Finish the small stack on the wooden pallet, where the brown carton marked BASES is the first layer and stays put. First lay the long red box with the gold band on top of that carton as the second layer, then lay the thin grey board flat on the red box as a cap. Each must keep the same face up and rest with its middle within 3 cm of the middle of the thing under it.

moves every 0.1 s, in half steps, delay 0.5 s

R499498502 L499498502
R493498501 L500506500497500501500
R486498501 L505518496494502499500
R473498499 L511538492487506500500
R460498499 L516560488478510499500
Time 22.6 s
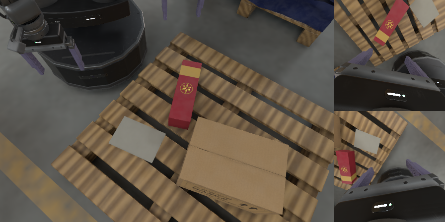C564 R421632352500600500401500485110e366541411 L516630411500600500401500485110e478531479

R446500499 L518582483470514502500
R435500499 L519596476465516502500
R436500500 L518594478466514500500
R444500499 L518582483470512500500
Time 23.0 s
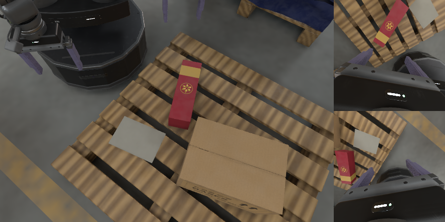C564 R418632352500600500401500485110e364541412 L518635410500600495401499487110e478531479

R451498499 L519570485473512499500
R454498498 L517570484473512499500
R453496500 L516572486471510498500e561540458
R451496499 L516574483471510498500e573554473
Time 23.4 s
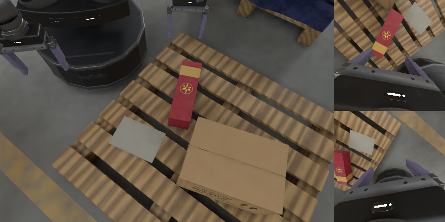C564 R406633351500600500401500485110e356538415 L522655405496596473400495499110e484533472

R446498499 L517580482469512499500
R441502500 L519588476466514500500
R450502500 L519578481469512499500
R459500501 L515564485473510499500
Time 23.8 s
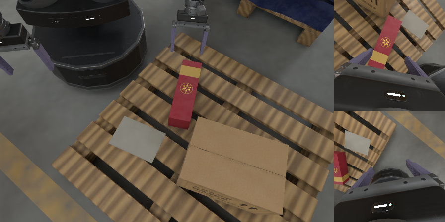C564 R395632351500600500401500485110e351536417 L525671401492589455400495508110e494540460

R472500501 L512542490480506499500
R481500501 L507526495488504498500
R490500502 L503510499
hold
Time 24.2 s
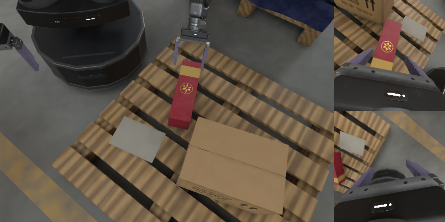C564 R384633350500600500401500485110e346535420 L529690397486577438402498519110e513558455

L500498500
hold
hold
L499502497
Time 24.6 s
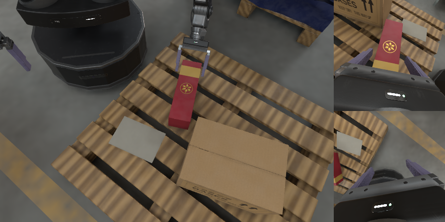C564 R379633351500600500401500485110e344535421 L531697396484571431403500523110e519568455

L498508495
L498516490
L498524487
L498532483
L499538481
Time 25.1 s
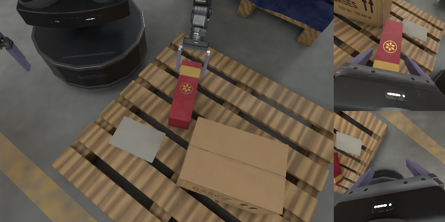C564 R379633351500600500401500485110e344535421 L531697396484571431403500522110e519568455

L495544479
L493546478500500500497
L492540480
L494532481
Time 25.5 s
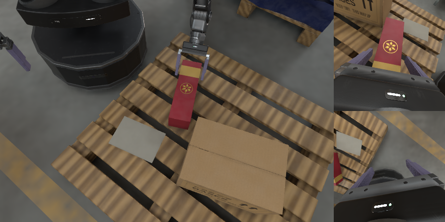C564 R379633351500600500401500485110e344535421 L530703393484571431403500523110e521573453

L496522486498498499497
L497514494
L498506499500500500497
hold
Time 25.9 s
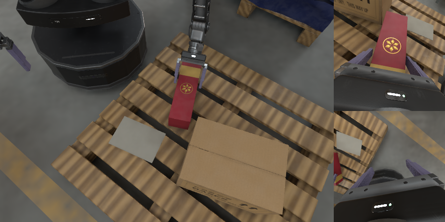C564 R380633351500600500401500485110e344535421 L529713388484571431403500523107e524583450

L500498500501500498497
hold
L500496500500500500497
hold
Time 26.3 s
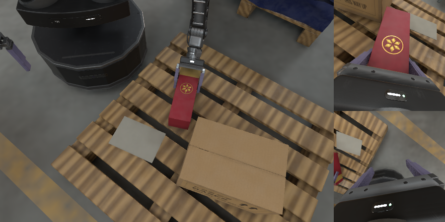C564 R380633351500600500401500485110e344535421 L528717386484570431403500522101e525587449

L500496500500500500497
hold
hold
hold
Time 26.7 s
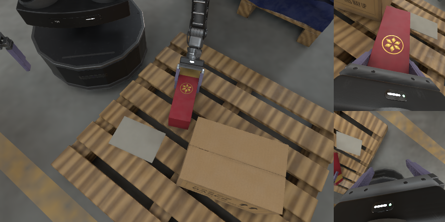C564 R380633351500600500401500485110e344535421 L528717386484571431403500522096e525587449

hold
hold
hold
L499494502
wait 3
L498484499
L498466499
L499440502
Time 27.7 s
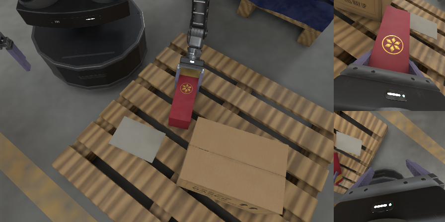C564 R380633351500600500401500485110e344535421 L528716386484571431403500522095e525586449

L496416507498498499500
L491394509
L487380511499498502500
L487374516499496502500
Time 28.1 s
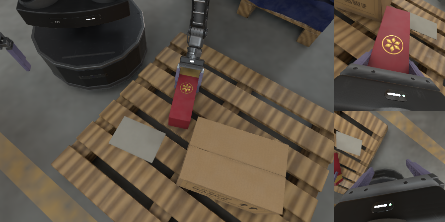C564 R380633351500600500401500485110e344535421 L528714386484571431403500522095e524583449

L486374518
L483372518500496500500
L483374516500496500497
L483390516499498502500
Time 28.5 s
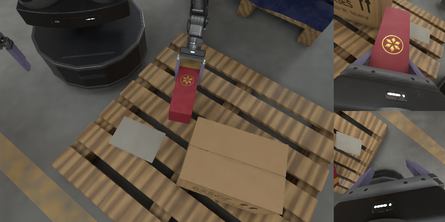C564 R380633351500600500401500485110e344535421 L527695388486571431402501521095e516563454

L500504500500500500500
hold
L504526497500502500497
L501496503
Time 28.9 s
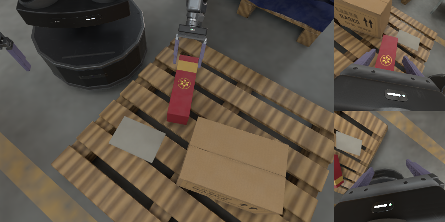C564 R379633351500600500401500485110e344535421 L524667391488571431402501518093e498542464

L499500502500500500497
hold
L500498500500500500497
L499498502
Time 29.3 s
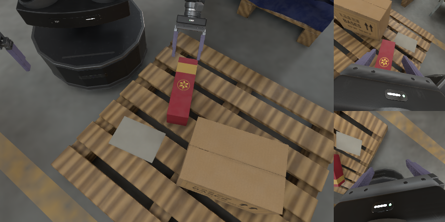C564 R380633350500600500401500485110e344535421 L523665391488571431402501517088e498542463

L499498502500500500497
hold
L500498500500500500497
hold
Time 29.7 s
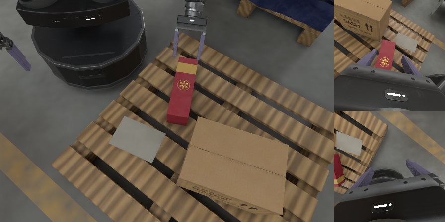C564 R379633351500600500401500485110e344535421 L523665392488571431402501517082e498542463

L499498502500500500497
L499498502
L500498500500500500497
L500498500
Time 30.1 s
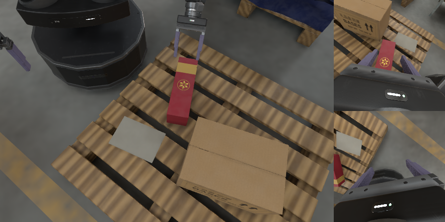C564 R379633351500600500401500485110e344535421 L523665392488571431402501518076e498542463

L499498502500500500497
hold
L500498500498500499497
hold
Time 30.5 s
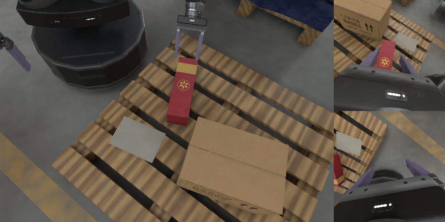C564 R379633351500600500401500485110e344535421 L523665392488571431402501518070e498542463

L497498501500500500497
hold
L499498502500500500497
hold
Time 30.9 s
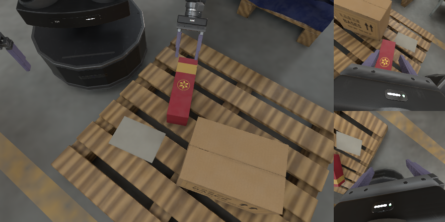C564 R379633351500600500401500485110e344535421 L524665392488571431402501518064e499542463

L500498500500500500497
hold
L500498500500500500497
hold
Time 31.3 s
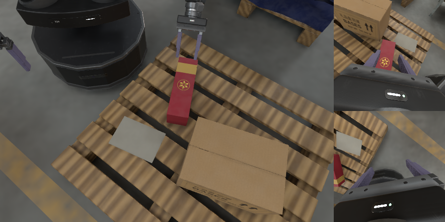C564 R379633351500600500401500485110e344535421 L523665392488571431402501518058e498542463

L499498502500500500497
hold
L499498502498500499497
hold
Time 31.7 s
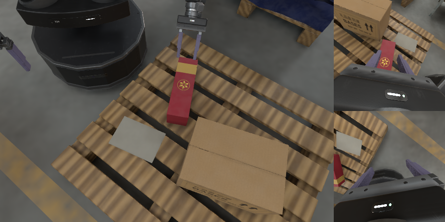C564 R379633351500600500401500485110e344535421 L523665392488571431402501518052e499542463

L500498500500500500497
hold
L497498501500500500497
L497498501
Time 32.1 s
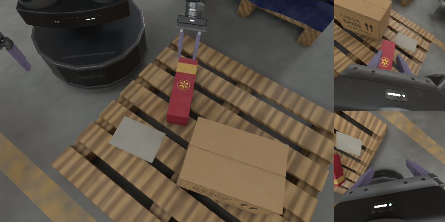C564 R379633351500600500401500485110e344535421 L523665392488571431402501518046e499542463

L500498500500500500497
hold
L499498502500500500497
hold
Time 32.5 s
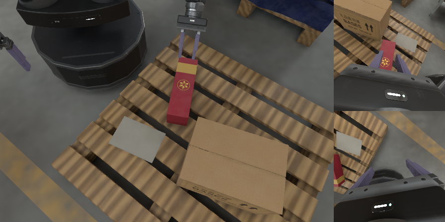C564 R379633351500600500401500485110e344535421 L524665392488571431402501517040e499542463

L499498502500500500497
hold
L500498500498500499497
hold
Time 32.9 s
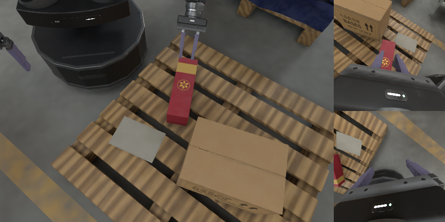C564 R379633351500600500401500485110e344535421 L523665391488571431402501517034e499542463

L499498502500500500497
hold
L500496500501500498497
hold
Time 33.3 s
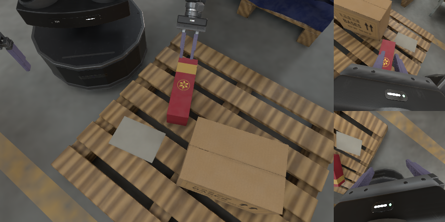C564 R379633351500600500401500485110e344535421 L523665392488571431402501517028e499542463

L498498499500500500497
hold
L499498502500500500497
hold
